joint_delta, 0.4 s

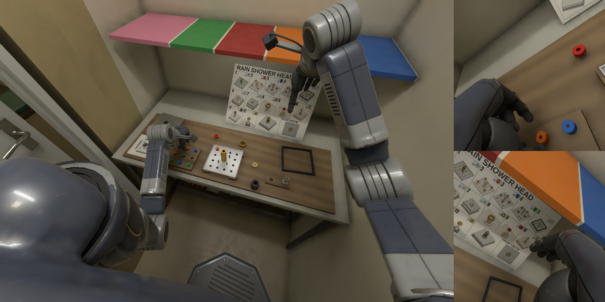R joints -8 76 -36 71 19 -107 40, 592 17 372, 0 0 -100, 100 0 0, 96, tips 15 -12 123, 21 106 124, 4 106 125, -13 107 122, -28 104 102. L joints 49 18 -23 88 15 -65 -11, 510 408 55, 5 1 -100, -97 -25 -5, 19, tips 15 -23 124, 15 -70 125, 6 -43 74, -10 -40 66, -21 -39 59. Torso joints 656. Camera 103 30 689, 56 24 -80, 39 -92 0

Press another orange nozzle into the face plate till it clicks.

L499493499498496509500501t500500500i500500500m500500500r500500500l500500501
